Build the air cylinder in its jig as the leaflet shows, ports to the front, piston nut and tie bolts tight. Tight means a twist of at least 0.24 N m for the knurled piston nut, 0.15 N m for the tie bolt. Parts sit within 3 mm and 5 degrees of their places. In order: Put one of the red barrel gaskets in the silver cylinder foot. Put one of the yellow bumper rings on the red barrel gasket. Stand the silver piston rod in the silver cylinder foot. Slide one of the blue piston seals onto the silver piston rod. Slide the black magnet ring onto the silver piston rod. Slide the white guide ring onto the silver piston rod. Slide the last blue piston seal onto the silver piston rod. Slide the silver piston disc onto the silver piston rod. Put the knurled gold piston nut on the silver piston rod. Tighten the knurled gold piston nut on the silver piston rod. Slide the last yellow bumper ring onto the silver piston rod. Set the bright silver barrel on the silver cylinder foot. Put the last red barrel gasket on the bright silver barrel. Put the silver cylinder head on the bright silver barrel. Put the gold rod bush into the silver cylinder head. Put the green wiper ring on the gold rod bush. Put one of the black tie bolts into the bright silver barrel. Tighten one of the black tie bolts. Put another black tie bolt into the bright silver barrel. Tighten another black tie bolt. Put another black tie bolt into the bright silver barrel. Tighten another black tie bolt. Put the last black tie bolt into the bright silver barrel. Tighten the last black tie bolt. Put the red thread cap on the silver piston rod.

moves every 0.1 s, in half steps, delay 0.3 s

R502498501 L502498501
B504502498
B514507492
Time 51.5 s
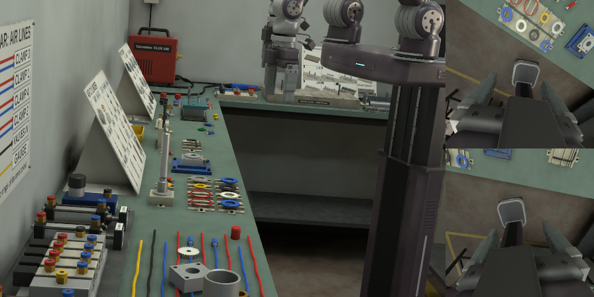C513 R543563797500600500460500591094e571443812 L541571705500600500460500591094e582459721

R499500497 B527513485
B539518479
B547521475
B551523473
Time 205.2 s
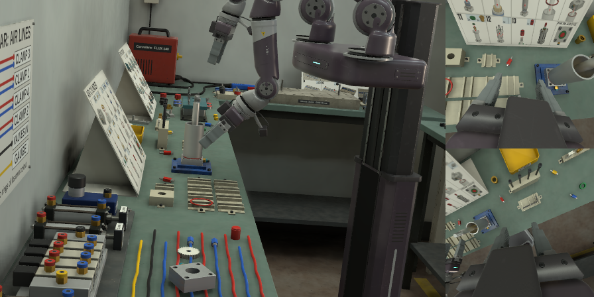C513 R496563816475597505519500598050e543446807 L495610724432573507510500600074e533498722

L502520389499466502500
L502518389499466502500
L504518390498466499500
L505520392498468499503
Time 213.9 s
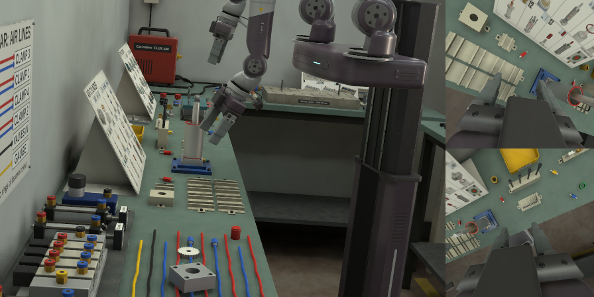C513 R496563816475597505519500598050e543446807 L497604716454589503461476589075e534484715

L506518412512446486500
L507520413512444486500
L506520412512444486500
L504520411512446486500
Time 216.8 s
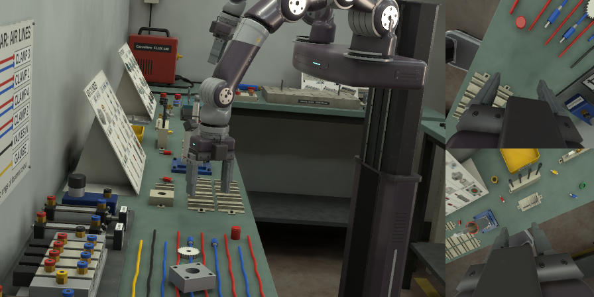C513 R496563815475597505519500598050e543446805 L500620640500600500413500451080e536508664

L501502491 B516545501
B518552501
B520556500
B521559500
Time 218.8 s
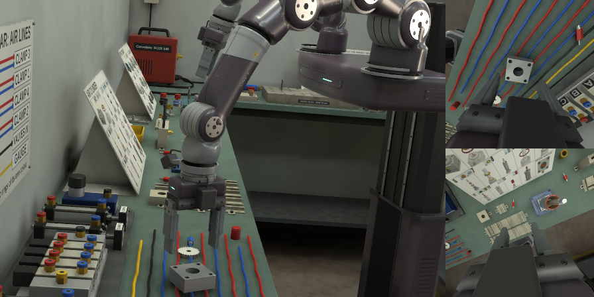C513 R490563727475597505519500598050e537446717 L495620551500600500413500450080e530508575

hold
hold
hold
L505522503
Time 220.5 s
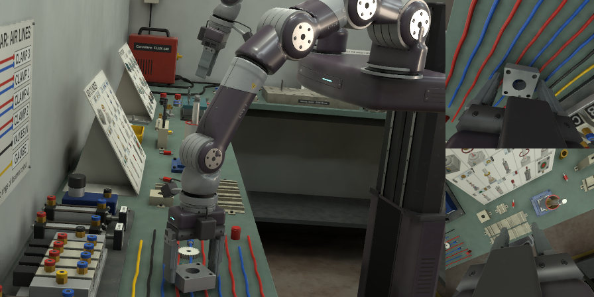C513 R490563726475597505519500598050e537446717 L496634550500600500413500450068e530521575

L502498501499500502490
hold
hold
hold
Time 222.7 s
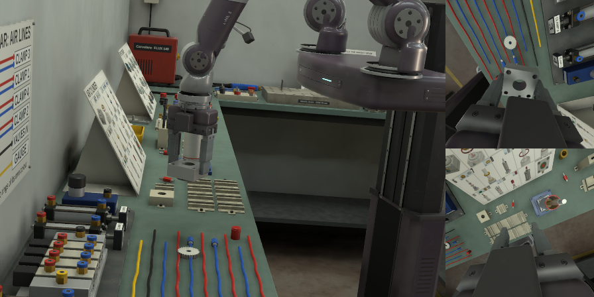C513 R490563726475597505519500598050e537446717 L489596611500600500414500550064e526479614

L490450594503544499500
L489450592500544500500
L489450589500542500500
L490452587503542499500
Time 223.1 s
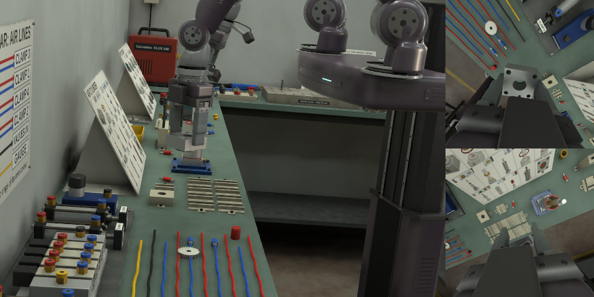C513 R490563726475597505519500598050e537446717 L486586629500600500432500573064e528474624

L490452587503544499500
L490452587502544501500
L493452587500542500500
L494456580500538500500
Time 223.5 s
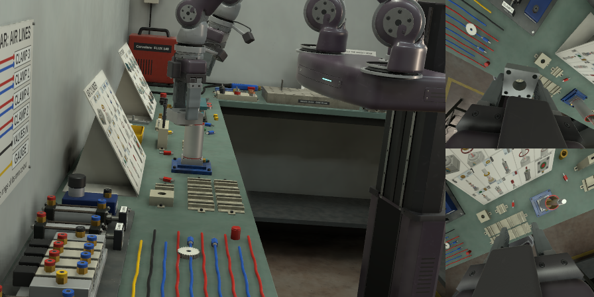C513 R490563726475597505519500598050e537446717 L483576649501600500459500591064e531471635

L494464566502530501500
L497480537502518501500
L501492510
hold
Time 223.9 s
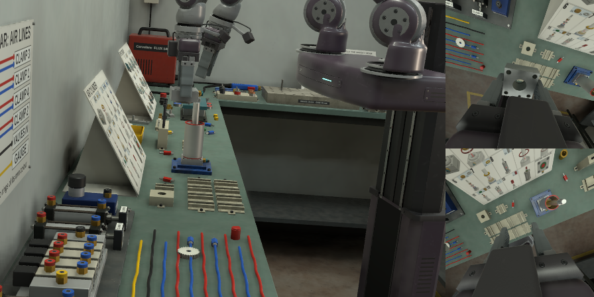C513 R490563727475597505519500598050e537446717 L481566669500600499491501600064e533470646

hold
hold
hold
L506496499
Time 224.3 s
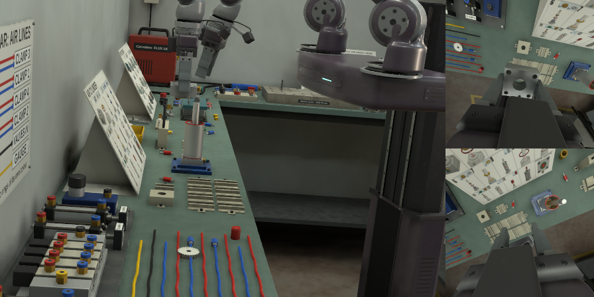C513 R490563726475597505519500598050e537446717 L480566670500600500494500600064e533470647

hold
hold
hold
B499498500
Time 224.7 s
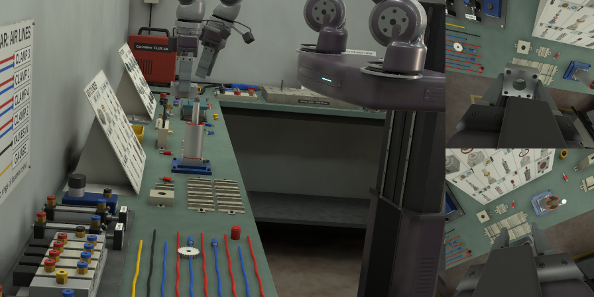C513 R490563726475597505519500598050e537446717 L481566670500600500494500600064e533470647

B497492500
B494482500
B491473500
B487465500
B484457499
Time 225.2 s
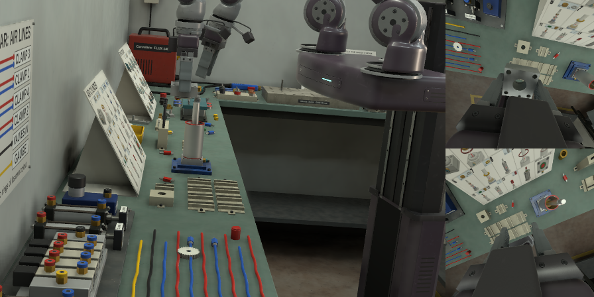C513 R490563728475597505519499598050e538446721 L481566672500600500494500600064e534470651

B483451499
B481446500
B479442500
B479440499
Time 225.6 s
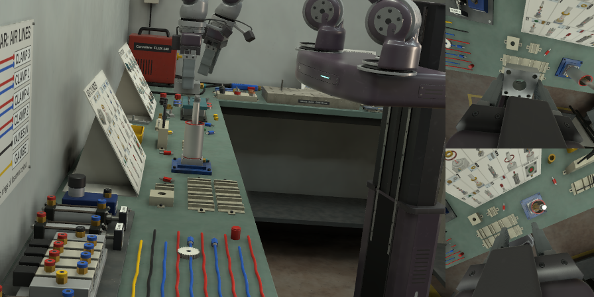C513 R491563744475597505519500598050e539446735 L482566688500600500494500600064e535470664

B479440499
B478440499
B479441499
B481445500
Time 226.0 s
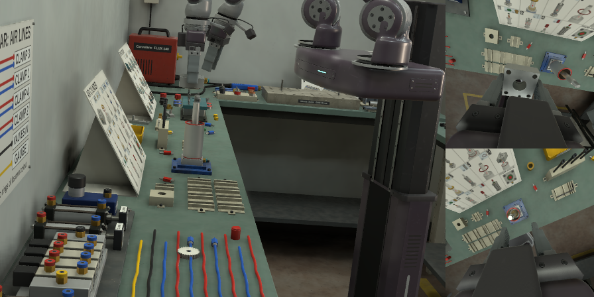C513 R493563771475597505519500598050e540446762 L484566715500600500494500600064e536470691

B482451500
B484457499
B487463499
B490471500
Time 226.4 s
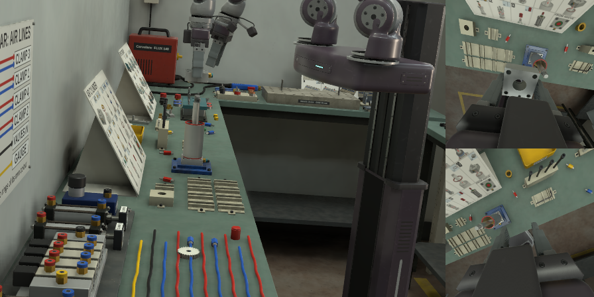C513 R495563802475597505519500598050e543446795 L486566746500600500494500600064e539470724

B493481500
B496490500
L503496492
hold
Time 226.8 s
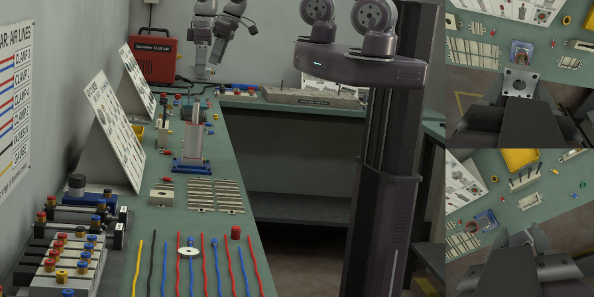C513 R497563817475597505519500598050e544446807 L487566761500600500494500600064e540469736

hold
hold
L504496505500500500500
L503496502
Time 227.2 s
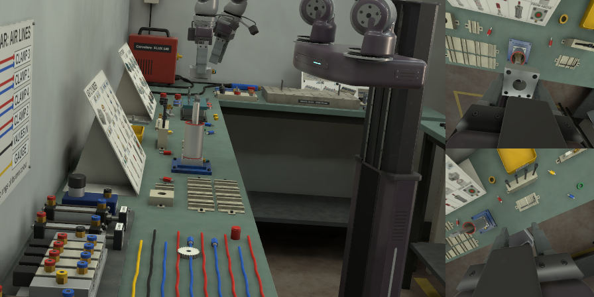C513 R497563819475597505519500598050e544446809 L487566763500600500494500600064e540469739

hold
hold
hold
hold
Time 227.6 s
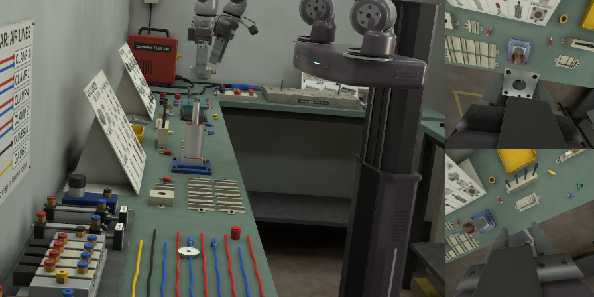C513 R497563820475597505519500598050e544446810 L487566764500600500494500600064e540470739

L502514494
L501530488
L501540488
L501540488
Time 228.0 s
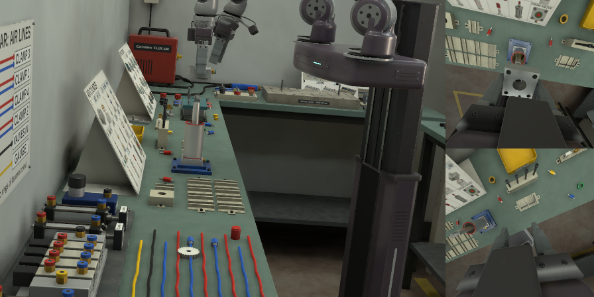C513 R497563819475597505519500598050e544446810 L487566763500600500494500600064e540470739

L501522491
hold
hold
hold
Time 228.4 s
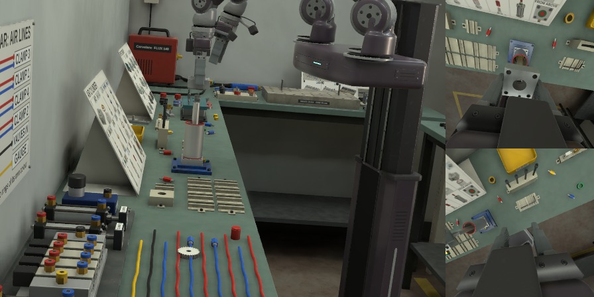C513 R497563819475597505519500598050e544446810 L487575761501600500494500600064e537475739

L503500502
L502506504
L503514502
L503526499
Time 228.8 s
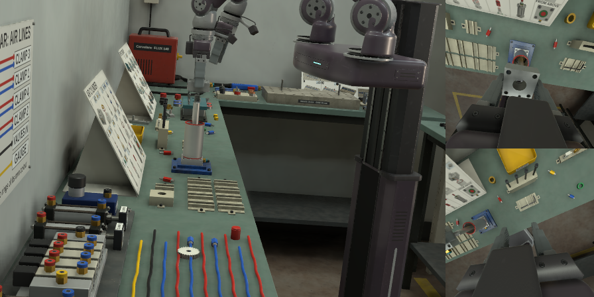C513 R497563819475597505519500598050e544446810 L487575761500600500494500600064e537475739

L504546498
L502560497
L504562498
L504556498
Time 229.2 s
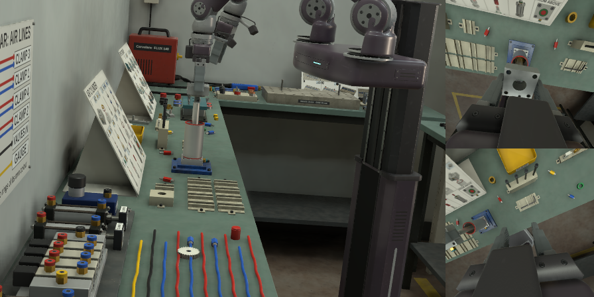C513 R497563819475597505519500598050e544446810 L487581761500600500494500600064e535479740

L503540499
L503522499
L503508499
hold
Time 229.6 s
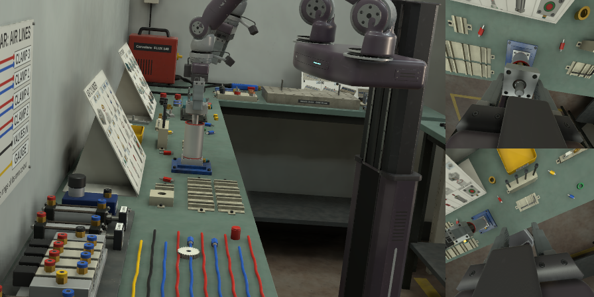C513 R497563819475597505519500598050e544446810 L487593761501600500494500600064e532487741

hold
L504496498
L504500498
L504504498
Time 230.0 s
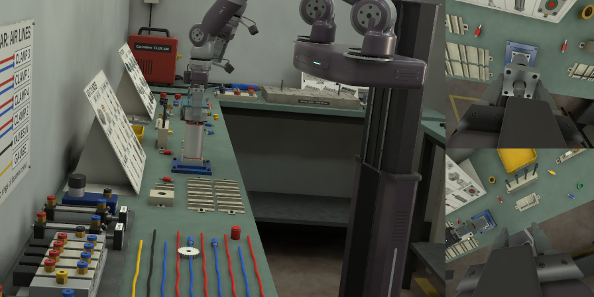C513 R497563819475597505519500598050e544446810 L487597761500600500494500600064e532490742

L503508499
L503508499
L503506499
L504504498
hold
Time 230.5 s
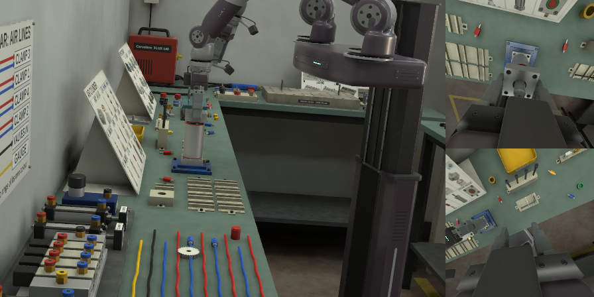C513 R497563819475597505519500598050e544446810 L487598761500600500494500600064e531491742

hold
hold
L503498499500500500516
hold
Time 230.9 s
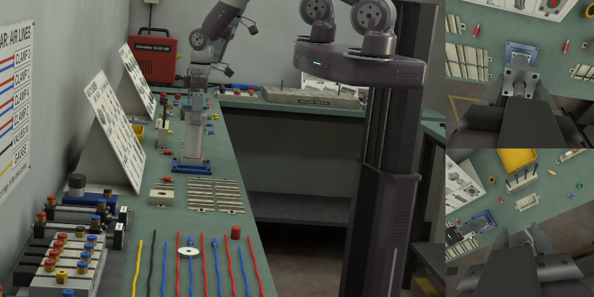C513 R497563819475597505519500598050e544446810 L487600761500600500494500600064e531492742

hold
hold
hold
hold
R479520491500494500500 L504462498
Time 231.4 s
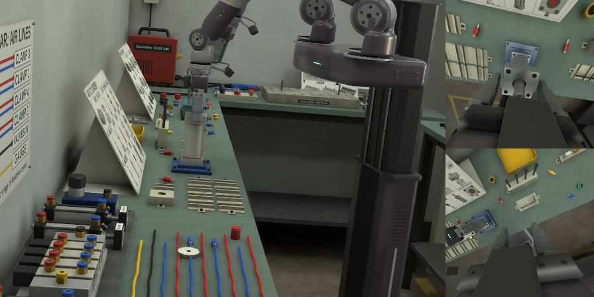C513 R497563819475597505519500598050e544446810 L487600761500600500494500600080e531492742

R455542484500488500500 L504426498
R441556477500484500500 L502408497
R432560472499482502500 L503406488500498500500
R429560469501482503500 L509430458501494498500
R430558468501482503500 L516464426499488497503
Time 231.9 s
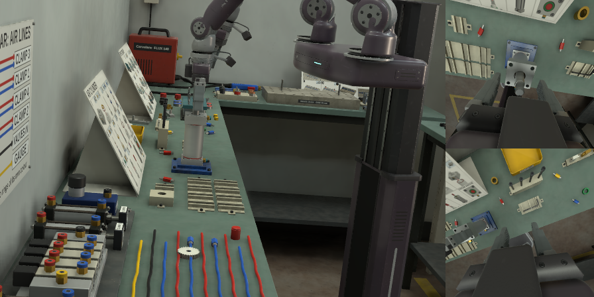C513 R490570817475597504514500599050e537450810 L487589761500600500494500600080e533486741

R428560464501482503500 L518494409498486499500
R427562465499484502500 L518514401498486499491
R426562470499486502500 L519526400498486499500
R428564474501486503500 L521530401500488500494
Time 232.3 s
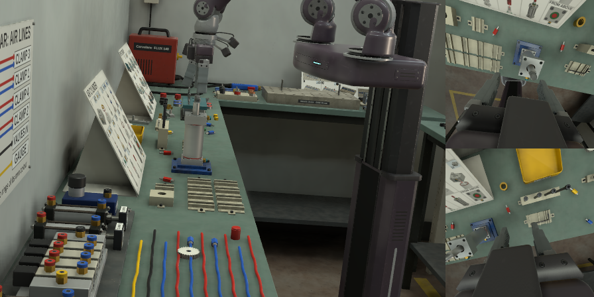C513 R472586810475597500498500600050e518468808 L489578748500600501487499599083e537472732

R429566477501488503500 L523530400500488500500
R431568478499490502500 L525528401498486499494
R432566479499490502500 L523530405497486501500
R432562479499490504500 L522534406497486501494
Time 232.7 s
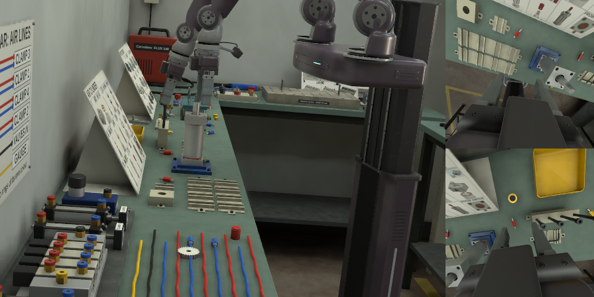C513 R455601805475597497488500599050e506486805 L493584726500600501477499597066e536472720

R441556480499490504500 L522538406498486499500
R453546483501492503500 L522540406498486499494
R473524489 L522540406499486502500
L522540406499488502495
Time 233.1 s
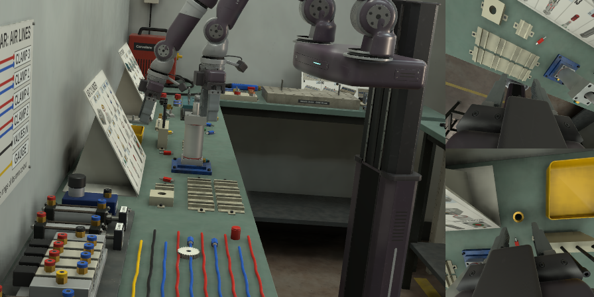C513 R442615801476597495482500598050e500502804 L497591708500600501468499595054e535474711

R501496498 L522538406497488501500
L521536408497486501496
L522536406498486499500
L523536405498486499500
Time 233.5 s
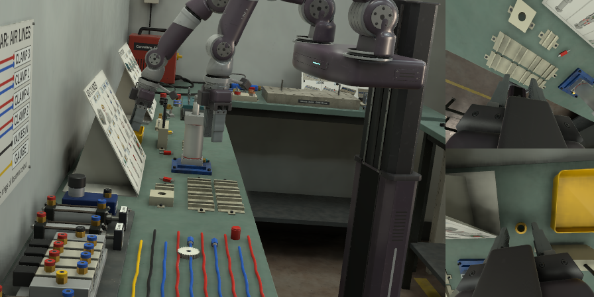C513 R437620799475597495479500598050e498512803 L501600687500600501458499591043e534480697

L521534404499486502500
L520532405499488502500
L519526414497488501500
L519520428497490501500
